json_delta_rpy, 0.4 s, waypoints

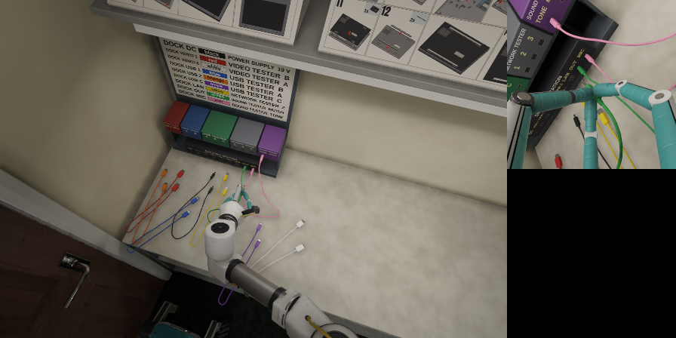R 665 -147 161, 75 9 -66, -65 -8 -75, 1, tips 0 -3 198, 8 4 199, -8 4 199. Base. Camera 300 -313 1097, 44 15 -88, 34 -94 1

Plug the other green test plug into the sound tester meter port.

{"arm": {"position": {"x": 78.5, "y": -56.2, "z": 20.5}, "rotation": {"roll": 0.0, "pitch": 0.9, "yaw": 1.4}, "grip": 0.00, "thumb": {"thumb_x": 0.0, "thumb_y": 2.1, "thumb_z": -0.6}, "index": {"index_x": -17.9, "index_y": -3.4, "index_z": -7.0}, "middle": {"middle_x": 17.1, "middle_y": -3.5, "middle_z": -6.2}}, "base": {"forward": 0.0, "left": 0.5, "turn_left": 0.0}}
